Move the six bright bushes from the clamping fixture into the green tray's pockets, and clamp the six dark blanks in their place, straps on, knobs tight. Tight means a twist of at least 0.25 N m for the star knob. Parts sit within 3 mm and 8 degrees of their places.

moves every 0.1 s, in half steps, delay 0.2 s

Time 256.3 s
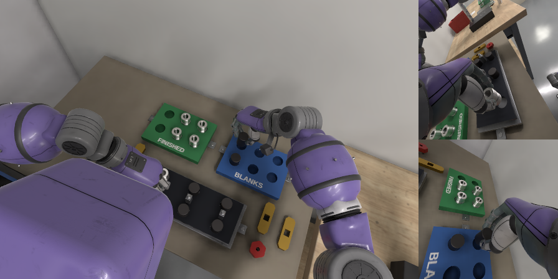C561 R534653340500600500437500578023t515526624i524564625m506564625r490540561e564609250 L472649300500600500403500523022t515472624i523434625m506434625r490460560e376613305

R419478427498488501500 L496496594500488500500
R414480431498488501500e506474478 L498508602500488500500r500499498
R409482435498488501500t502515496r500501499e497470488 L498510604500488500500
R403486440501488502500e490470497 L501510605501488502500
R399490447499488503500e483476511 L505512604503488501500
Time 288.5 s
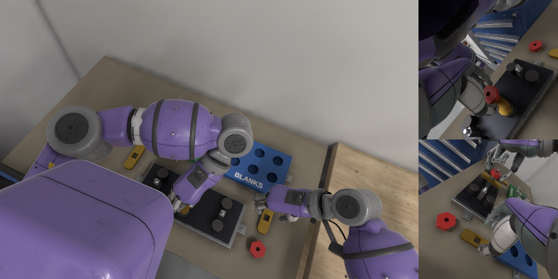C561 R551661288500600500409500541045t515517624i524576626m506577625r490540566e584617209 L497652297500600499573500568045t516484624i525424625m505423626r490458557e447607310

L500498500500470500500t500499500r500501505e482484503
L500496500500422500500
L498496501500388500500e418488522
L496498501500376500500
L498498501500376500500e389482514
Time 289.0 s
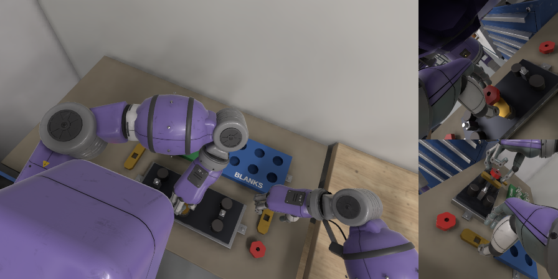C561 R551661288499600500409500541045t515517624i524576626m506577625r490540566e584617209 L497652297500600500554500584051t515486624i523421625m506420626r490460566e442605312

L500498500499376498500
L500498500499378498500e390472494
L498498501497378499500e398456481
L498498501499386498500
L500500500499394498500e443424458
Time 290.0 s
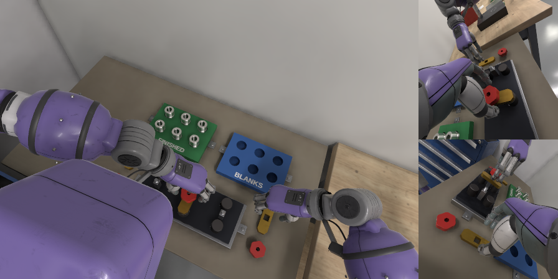C561 R551661288499600500409500541045t515517624i524576626m506577625r490540566e584617209 L497651297499600499400499508050t515486624i523421625m506420626r490459566e403580303

L502498499500430500500e517498504
L502500499500420500500e531508513
L503498501502412499500e548522524
L501500502502400499500e575536532
L500500500500384500500e606548533
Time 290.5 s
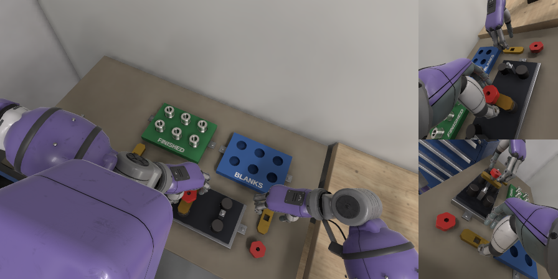C561 R551661288500600500409500541045t515517624i524576626m506577625r490540566e584617209 L497651297499600500414499448050t515486624i523421625m506420626r490459566e407578302

L502500499500380500500e619538517
L501502497501390502500t500497500i500503500m500504500
L501502497501432502500t500491500i500509500m500509500
L499502498501484502500t500488500i500512500m500512500
L498502501499546503500t500489500i500511500m500511500
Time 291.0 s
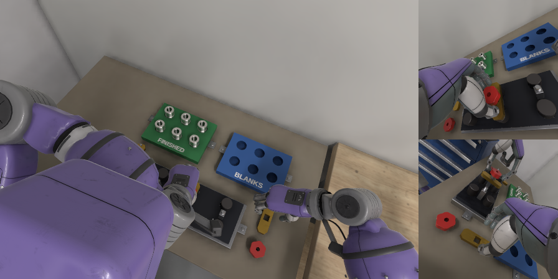C561 R551662288500600500409500541045t515517624i524576626m506577625r490540566e584617209 L498651297501600500497500400049t515486624i523421625m506421626r490459566e431586307

L498500501498596501500t500499500i500500499m500502499
L497502499500620500500t500487497i499504499m500506497r500500498e382536528
L497502499500622500500t501475492i498509497m500510495r500500497
L499500498500614500500t500471491i498512497m500513495r500500497
L500500500499608498500t500471490i499516496m500516494r500500497e415552508
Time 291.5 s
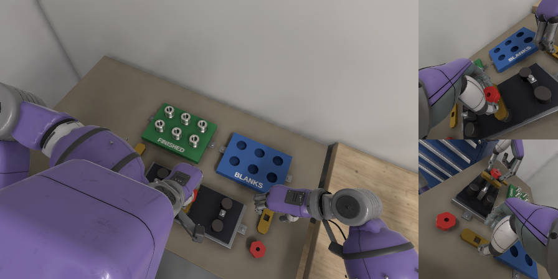C561 R551661288499600500409500541045t515517624i524576626m506577625r490540566e584617209 L498651297500600500452500412035t517479625i524429625m506429626r490459565e419590310

L500500500499602498500r500500497
L500500500499598498500r500500497
L501500502499596498500r500500497
L501500502499598498500e517582521
L501500502500602500500r500499497
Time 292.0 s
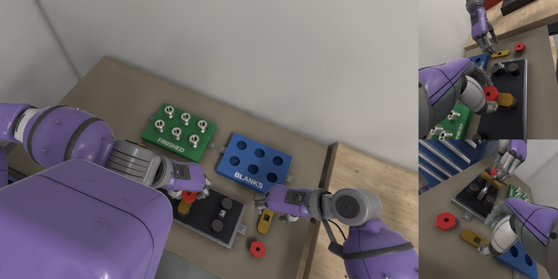C561 R551661288500600500409500541045t515517624i524576626m506577625r490540566e584617209 L497651297499600501401499490032t516477624i524430625m506429625r490459560e400603313

L500500500498606501500
L500500500500616500500
L500500500500622500500r500499499
L500500500500624500500e611504499
L500500500501624502500
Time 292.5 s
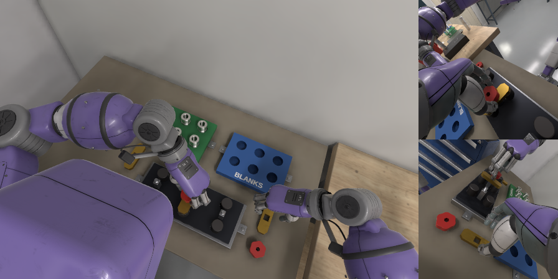C561 R551661288500600500409500541045t515517624i524576626m506577625r490540566e584617209 L497651297500600500434500575032t516477624i525430625m506429625r490458557e412619317

L501500497503622501500e607474481
L501500497503624501500e595440473
Re500498500 L501500497503620501500t500473492i498512497m500514496r500499500e580412464
L501498497503588503500t500487497i499505499m500506498e556424467
L501498497501540504500t499500500i500499500m500499500r500501500e529460480
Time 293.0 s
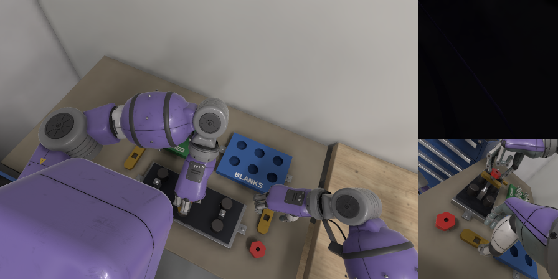C561 R551662288500600500409500541045t515517624i524576626m506577625r490540566e584617209 L497652297502600499540500592032t516478624i525431625m506430625r490458556e439615314

L499500498501514502500t499501500i500499500r500501500
Lt498501500i500498500m500498500
L500500500t498501500i500498500m500497500
Lt499502500i500496500m500496500
Lt498507499i500493500m500493500r500501504
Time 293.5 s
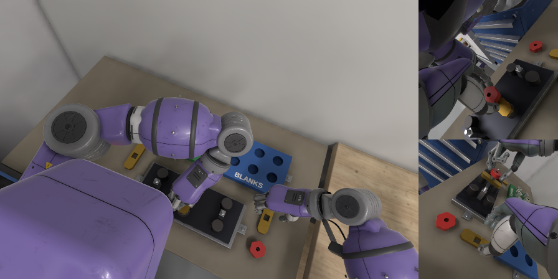C561 R551661288500600500409500541045t515517624i524576626m506577625r490540566e584617209 L497651297500600499573501568037t517481625i525429625m506428625r490458556e446605310

Li499494500r500501505
Lt499503500i499496500r500500507
Lr500501506
L500500500502474499500
L500500500502426499500r500501502e455496516
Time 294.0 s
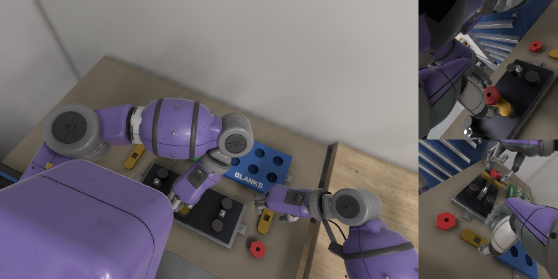C561 R551661288500600500409500541045t515517624i524576626m506577625r490540566e584617209 L497652297500600499573501568051t515487624i524421625m506421625r490459561e447605310

L499500503500390500500r500500501e423492522
L499498503497380499500
L498498501499378498500e394488516
L498500501500380500500e390478505
L500500500497378499500e392468493
